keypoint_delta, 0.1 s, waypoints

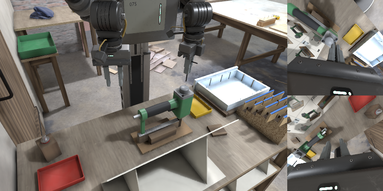R -93 359 533, 0 100 0, -100 0 -6, 28. L 173 388 661, 0 100 0, 62 0 79, 3. Base. Camera 687, 0 61 79, 100 -1 0

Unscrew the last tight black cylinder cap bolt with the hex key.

R500500499500500501500500502 L497500490504499489498499510 B500500499
